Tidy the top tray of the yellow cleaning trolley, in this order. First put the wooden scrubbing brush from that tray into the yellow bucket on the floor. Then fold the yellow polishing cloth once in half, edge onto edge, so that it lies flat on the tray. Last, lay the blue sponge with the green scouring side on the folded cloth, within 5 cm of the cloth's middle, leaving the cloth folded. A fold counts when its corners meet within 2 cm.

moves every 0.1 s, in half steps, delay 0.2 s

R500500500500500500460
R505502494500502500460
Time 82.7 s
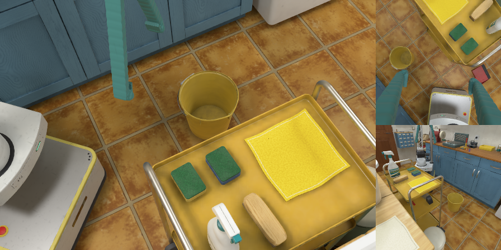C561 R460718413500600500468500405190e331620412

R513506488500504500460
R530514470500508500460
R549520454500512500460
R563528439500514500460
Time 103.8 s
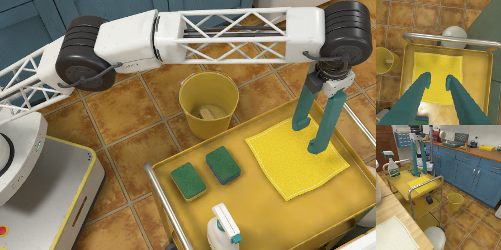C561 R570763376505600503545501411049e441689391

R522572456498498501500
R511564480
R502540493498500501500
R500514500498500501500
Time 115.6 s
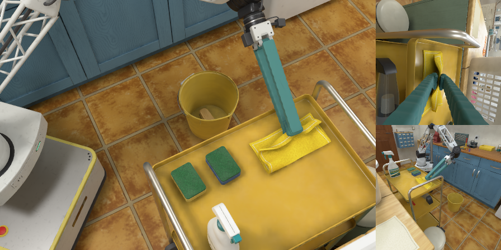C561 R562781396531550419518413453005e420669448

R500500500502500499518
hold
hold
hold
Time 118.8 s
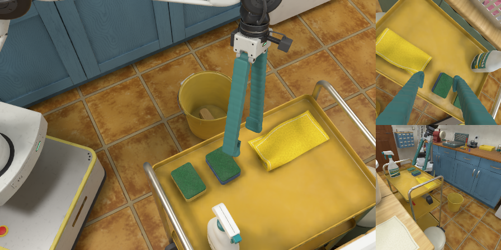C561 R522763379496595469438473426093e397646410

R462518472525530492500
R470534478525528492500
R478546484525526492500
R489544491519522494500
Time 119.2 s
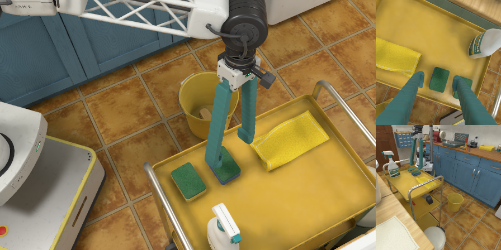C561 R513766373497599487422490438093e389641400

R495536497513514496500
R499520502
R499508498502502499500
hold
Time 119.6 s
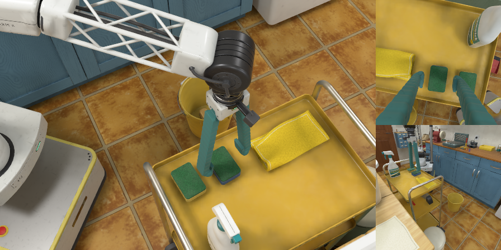C561 R511774371500600500414500449093e387641395

hold
R508498500500500500460
R518498499500500500460
R536500495500500500460
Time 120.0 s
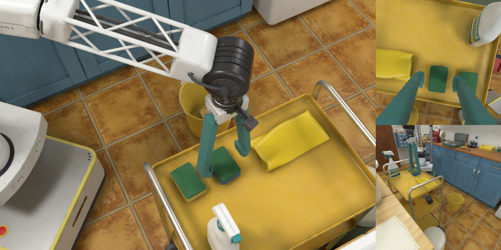C561 R511774371500600500414500449093e388641395

R554500492
R574502488500500500460
R588502488500500500460
R596500487500500500460
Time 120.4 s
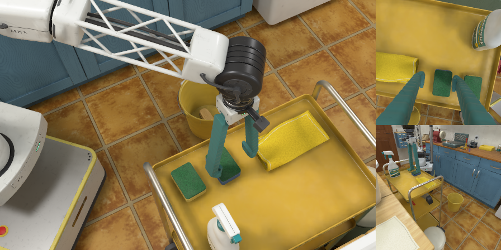C561 R520774370500600500414500449080e398648393

R595502488499500498460
R581508490499500498460
R562514498499500498466
R536524508
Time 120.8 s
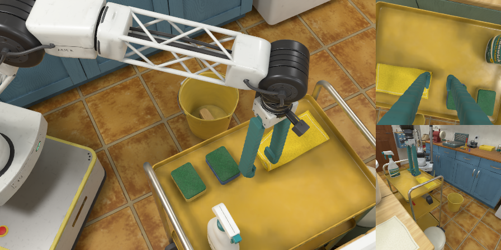C561 R540774368499600500414499449044e417662390

R515532514
R500530519
R493526519
R491518517
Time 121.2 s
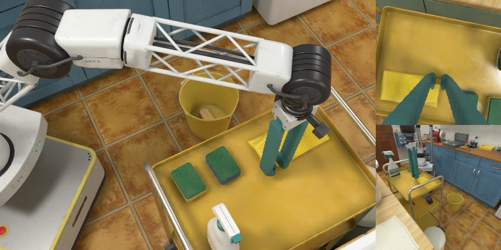C561 R546780369499600500414499449015e421666391

R492518515
R495516512
R496514507
hold
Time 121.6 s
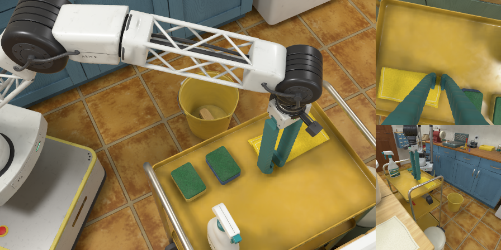C561 R545785373500600500414500449015e419664393

hold
hold
hold
R499492504
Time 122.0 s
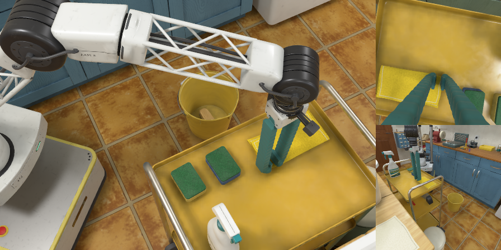C561 R544786374500600500414500449015e419664393

R496480507
R491460511499500498500
R481448512501500498540
R454444508502498499540
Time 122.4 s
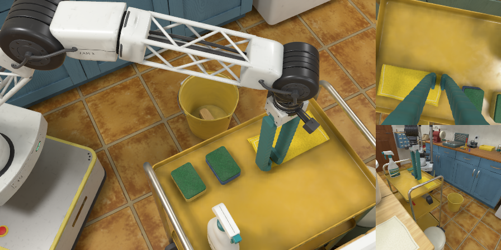C561 R543782375500600500414500449015e417662394

R427452500500498500540
R401468493500500500540
R391486487501500502540
R401502484499500504540
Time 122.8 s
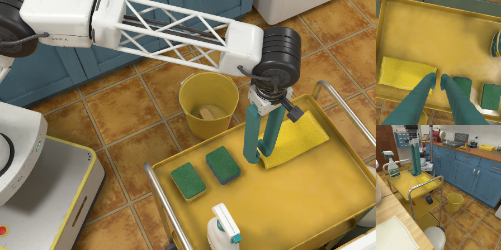C561 R529772375502600500414502449019e402650395

R419510489499500504540
R445516492499500502540
R471518494501500502540
R489512497501500504534
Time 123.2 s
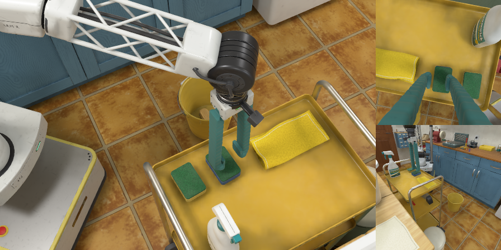C561 R512774373502600500414501449054e387641396

hold
R500500500
hold
R500502500
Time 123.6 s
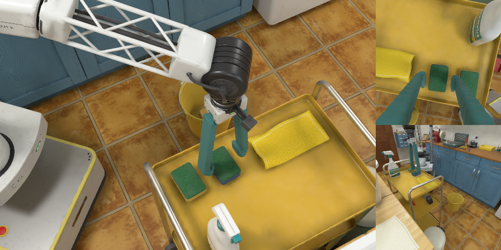C561 R510776372500600501414501449088e387641395

R500508500
R500520500
R500536500498500501500
R501546502498500501497
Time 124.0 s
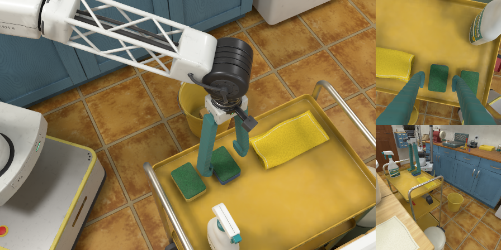C561 R510778372500600501414500449088e388641395

R499540502
R500526500499500498497
R498512501499500498497
hold
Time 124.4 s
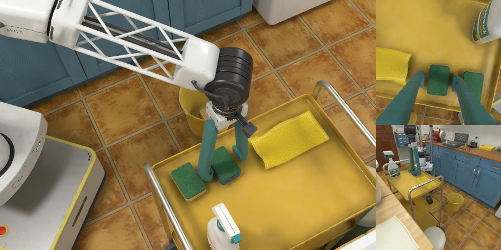C561 R511786373500600500414499449087e390642395

hold
R502500499500500500465
hold
hold
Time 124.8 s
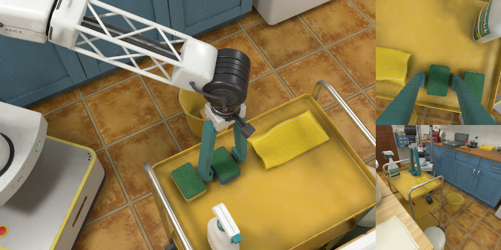C561 R510786373500600499414500449081e390642395

hold
hold
hold
hold
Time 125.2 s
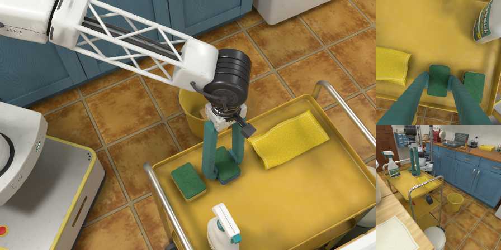C561 R510786373500600499414500449052e390642395

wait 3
R500488500
R500472500
R504448501
R516434505
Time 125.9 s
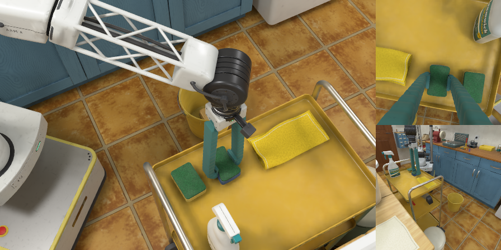C561 R511785373500600499414500449051e389642396

R547440517
R576462529
R595484536
R601496536
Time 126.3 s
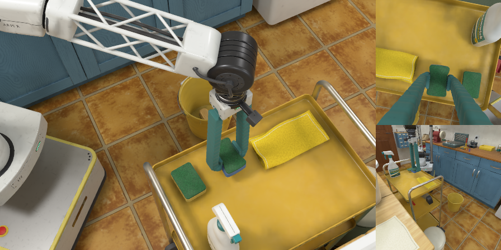C561 R517772375500600499414500449051e394645397

R604504537
R602504538
R599506537
R590510533
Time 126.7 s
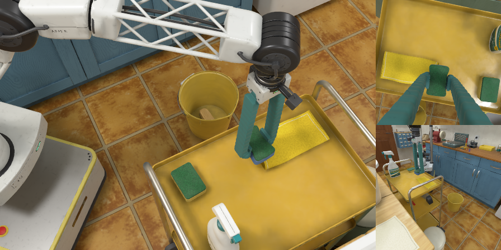C561 R538771383499600499414498449051e414659399

R569522527
R547532517
R528542508
R514546504
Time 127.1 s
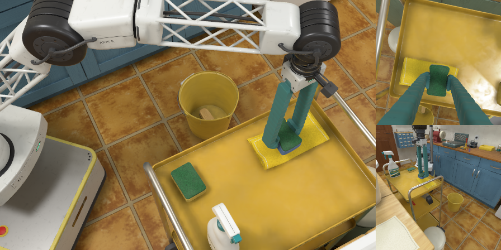C561 R555774389499600499414498449051e429673401

R502538501
R500528500
R498516501
hold
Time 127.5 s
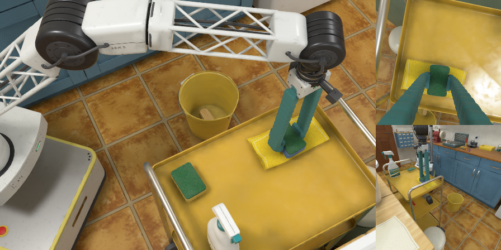C561 R557782390499600499414499449051e430674401

R500500500
hold
R500500500500500500535
hold
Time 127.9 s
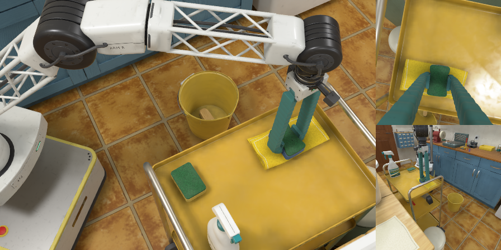C561 R557784390500600499414499449051e429673401

hold
hold
hold
hold
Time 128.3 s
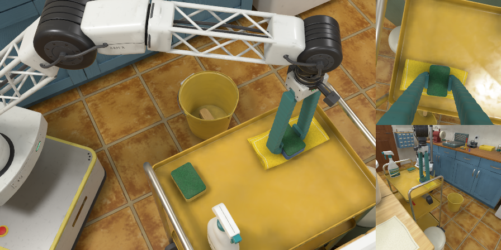C561 R557784390500600499414499449066e429673401

hold
hold
R500498500
R500486500
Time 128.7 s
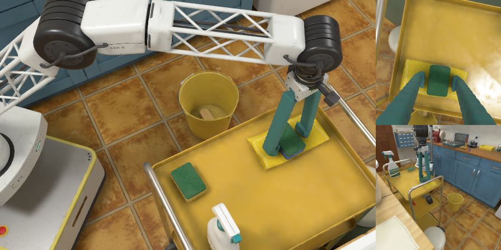C561 R557784390500600499414499449086e429673401

R500472500
R500444500
R499420498
R499402498
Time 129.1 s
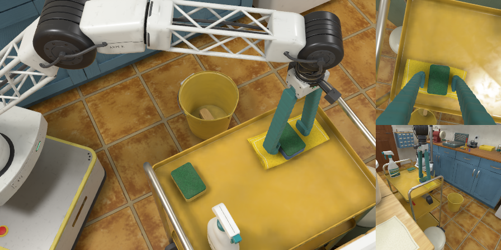C561 R557778390500600499414500449086e429673401

R500396500
R500400500
R498410501
R499436498
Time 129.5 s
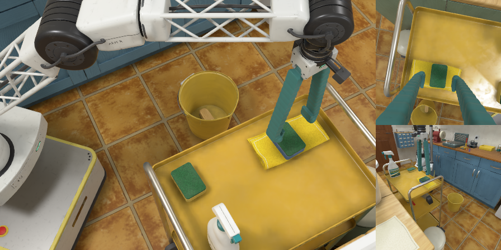C561 R557756390501600499414500449086e431675401

R500462500
R500484500
hold
hold
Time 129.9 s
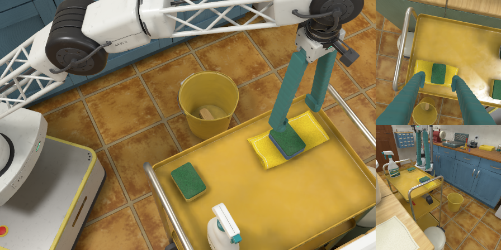C561 R557746390500600499414500449086e434679401

hold
hold
hold
hold
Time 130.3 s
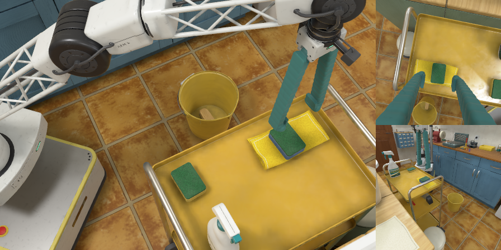C561 R557746390500600499414500449086e435680401

hold
hold
hold
hold
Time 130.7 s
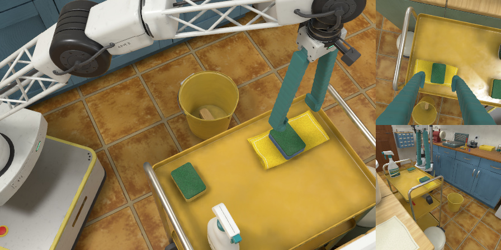C561 R557746390500600499414499449086e435680401

hold
hold
hold
hold
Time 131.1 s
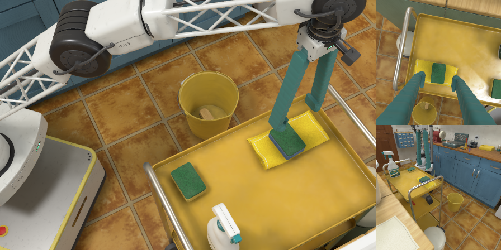C561 R557746390500600499414499449086e435680401

done
